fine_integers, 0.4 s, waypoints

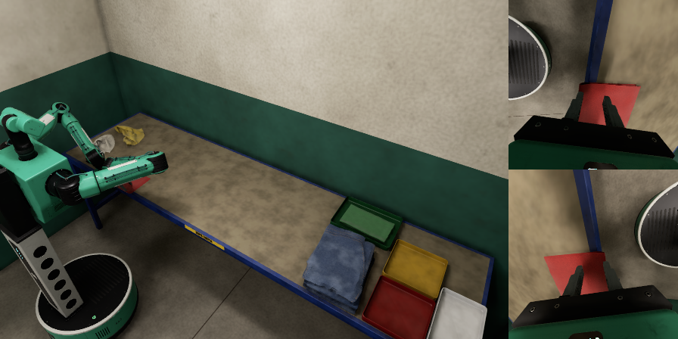R 448 -67 53, 30 0 -95, -95 1 -30, 38. L 449 76 53, 30 0 -95, 95 0 30, 38. Base. Camera -437 -1599 1470, 64 44 -63, 56 -83 0
44836,-6743,5286,-20524,20674,-3146,3825,44878,7586,5308,20583,20545,3173,3794,0,0,0

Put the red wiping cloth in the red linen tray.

42559,-6938,5133,-19011,19119,-5554,4525,42528,7761,5060,19025,18986,5509,4494,-2,1,0
